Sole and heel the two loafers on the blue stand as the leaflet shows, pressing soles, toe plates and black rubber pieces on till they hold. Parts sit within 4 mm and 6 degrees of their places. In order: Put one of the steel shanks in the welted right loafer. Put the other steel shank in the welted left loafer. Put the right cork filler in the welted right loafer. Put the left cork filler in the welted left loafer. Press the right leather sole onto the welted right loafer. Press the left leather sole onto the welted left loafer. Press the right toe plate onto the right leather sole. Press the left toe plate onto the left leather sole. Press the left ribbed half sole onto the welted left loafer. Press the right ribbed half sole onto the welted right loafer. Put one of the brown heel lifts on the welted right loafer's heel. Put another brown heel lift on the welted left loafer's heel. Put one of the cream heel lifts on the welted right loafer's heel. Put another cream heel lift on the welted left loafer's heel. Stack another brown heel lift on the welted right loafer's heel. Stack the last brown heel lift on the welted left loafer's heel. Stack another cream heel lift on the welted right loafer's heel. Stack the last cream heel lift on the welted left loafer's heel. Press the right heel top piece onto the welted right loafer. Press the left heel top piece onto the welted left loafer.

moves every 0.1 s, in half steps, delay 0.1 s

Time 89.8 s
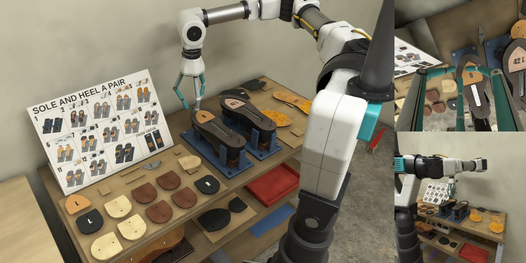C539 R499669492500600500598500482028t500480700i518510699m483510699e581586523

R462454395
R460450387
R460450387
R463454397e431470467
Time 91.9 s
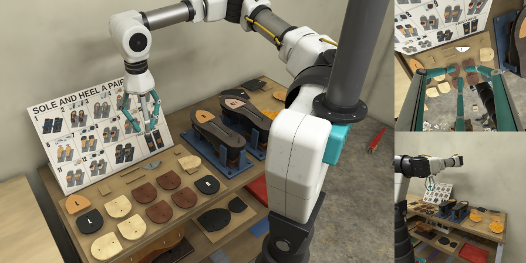C539 R462654439501600501598499482028t500480700i518510699m482510699e534577494

hold
hold
hold
hold
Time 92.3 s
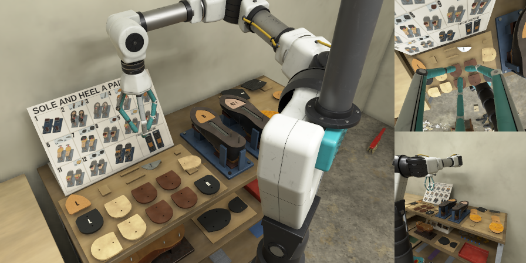C539 R464654443500600500598500482028t500480700i518510699m482510699e535578495

hold
hold
hold
hold
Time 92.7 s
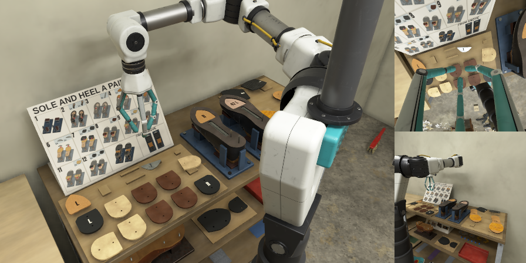C539 R463654441500600500598500482028t500480700i518510699m482510699e534577494

hold
hold
R482508486500498500500t500497500i503502500m497502500
R459520474500494500500t500491500i508504500m492505500
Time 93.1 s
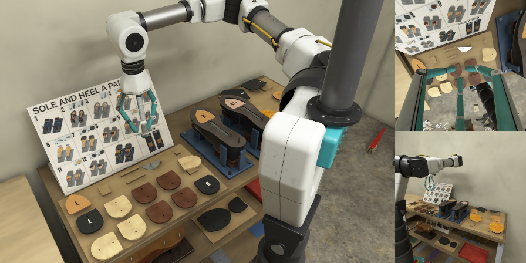C539 R462655441500600500598500482029t500479700i518511699m482510699e533578494

R431534457500490500500t500486500i512507500m488507500
R413542447500486500500t500484500i514508500m486508500
R401550438501484502500
R395554434501480502500
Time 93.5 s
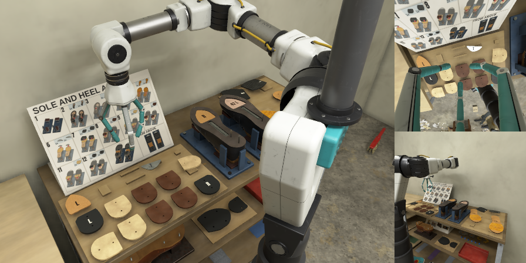C539 R449662433501600500599499489065t500461700i533519699m467519700e519582485

R391556433501478502500
R390556434500478503500
R391556435500478503500
R395556437500480503500
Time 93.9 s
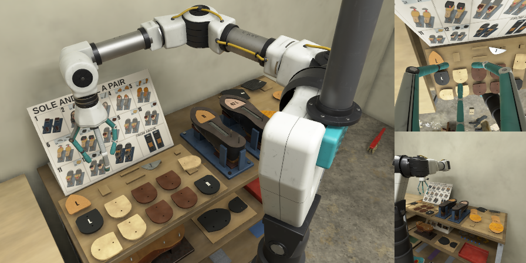C539 R432670423501600500600499501067t500460700i535520699m466520699e507587473

R403554441501484504500
R417550448501488504500
R435548459501492504500
R453544473
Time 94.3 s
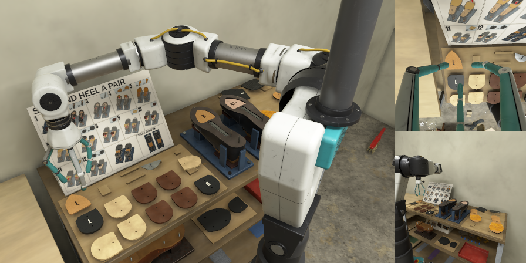C539 R415680414501600500599499510067t500460700i535520699m465520699e495595456

R475532484501498502500
R488514491
hold
hold
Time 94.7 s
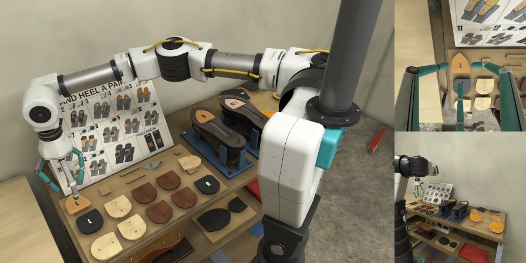C539 R410685411500600500599500512067t500460700i535520699m465520699e491599448

hold
R500518497t500505500i496498500m504497500
R499540496
R499558496t500502500i498499500m502499500
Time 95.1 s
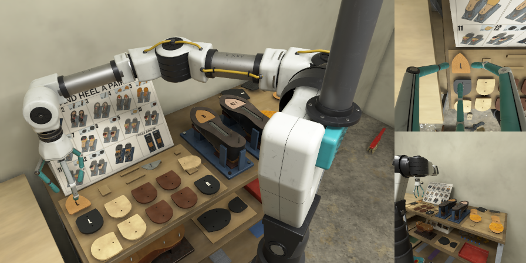C539 R410688411500600500599500512060t500464700i532518699m468518700e491601447

R498558497t500506499i492496499m508496499
R499550496t500501500i499499500m501500500
R500538497
R502524496
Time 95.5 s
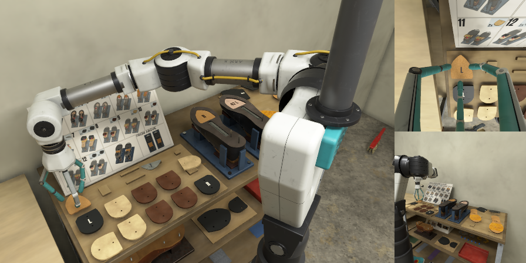C539 R410697411500600500599500512053t500466699i528516699m472516699e491605445

R500512497
R500502497
hold
hold
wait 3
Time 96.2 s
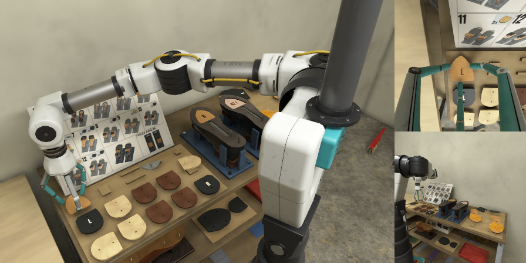C539 R410699411500600500599500512057t500465700i530517699m470517700e491607444

R502500499
R503502498
R504504499
R503504498
R502504499
R502504499
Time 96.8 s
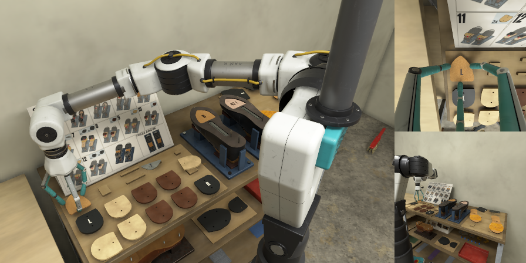C539 R410700411500600500599500512057t500465700i530517699m470517700e491608444

R502504499
hold
hold
hold
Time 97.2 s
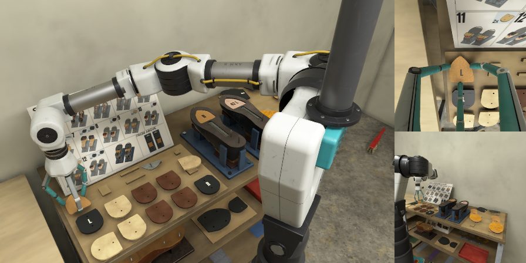C539 R410701411500600500599500512056t500467700i530517699m470518699e491608444

Rt500505500
hold
Rt500502499i496498499m504498499
R502500496t500505498i489494498m511494498
Rm510494498
Rt500507499i491495499m510494499
Rt500507499i489495498m511494498
Rt500508498i488494497m512493497
Rt500509498i486493497m514492497
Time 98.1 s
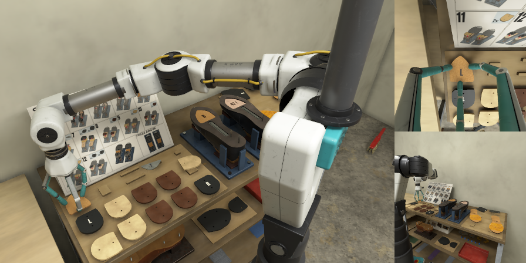C539 R410701411500600500599500512049t500470698i527515699m473516699e491608444

Rt500510498i485492496m515492496
R502498499t500511498i483491496m517491496
R513480507t500512497
R529462521
R557448544
R583446564
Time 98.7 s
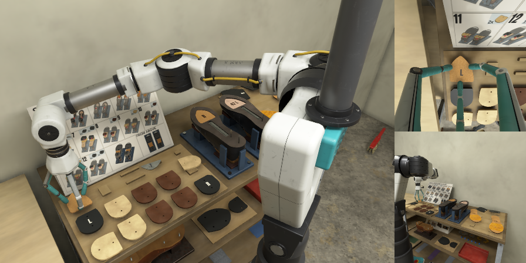C539 R413697413500600500599500512049t500471698i527516699m472516699e493604452

R602450578
R609454585e579454621
R613458587e590456615
R613458587e595462606
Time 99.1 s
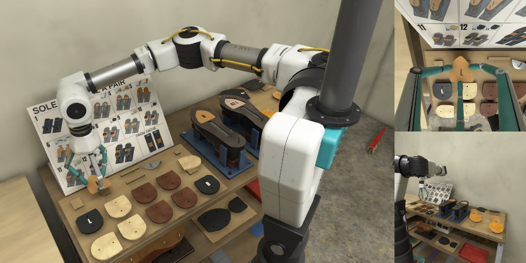C539 R427690425499600500599501512049t500471698i527516699m472516699e503598469

R613460587502500499500
R613460587
R613462587
R613462587
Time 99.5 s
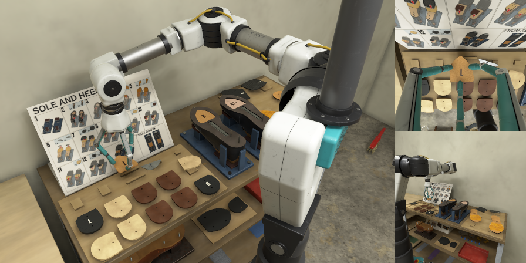C539 R449682442498600501599502512049t500471698i527516699m473516699e526591491

R613462587
R613460587
R613460587e633480551
R612462585503498498500
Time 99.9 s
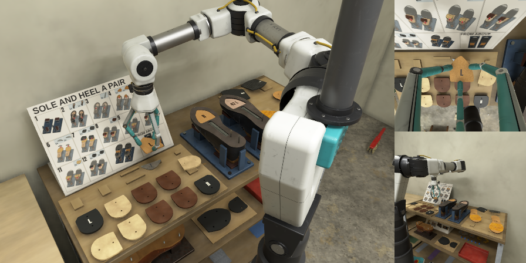C539 R469676458498600501599502512049t500471698i527516699m473516699e549587502

R612462585
R612462585
R613462587
R613462587
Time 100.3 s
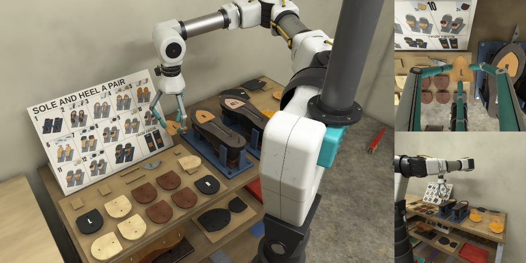C539 R486671472498600502599501512049t500471698i527516699m473516699e567586507

R613468587
R613472587
R615482588502500499500
R615492588
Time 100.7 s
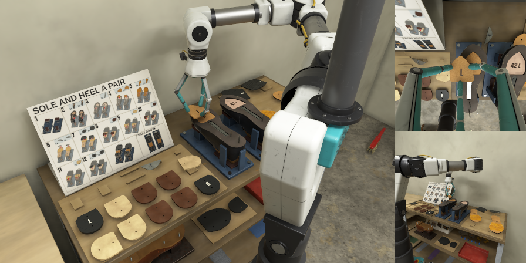C539 R508665490498600502599501513049t500471698i527516699m473516699e599589506

R613504587
R607512581
R596518575
R584522562
